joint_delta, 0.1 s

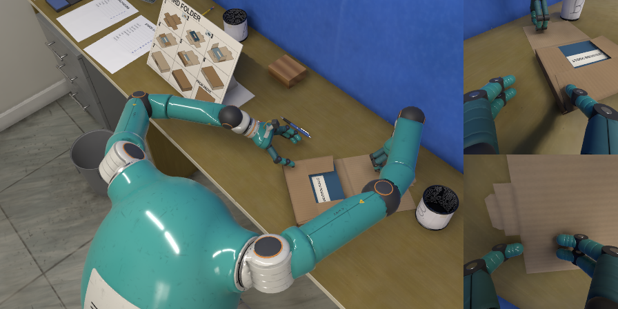R joints 109 49 -73 42 93 -86 -120, 688 -270 3, -3 6 -100, -73 68 6, 46, tips 0 -34 131, 12 30 131, -12 30 131. L joints 78 60 -53 118 -120 39 -79, 534 -4 45, 38 -74 -56, -90 -44 -4, 79, tips 0 49 145, 12 -48 147, -12 -48 147. Torso joints 330. Base. Camera -272 -508 1302, 43 42 -80, 62 -78 -7

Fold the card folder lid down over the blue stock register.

R498499501502503498502483t500510497i500500500m500500500 L498495497500483507506501t500500500i500499500m500500500 B500500500
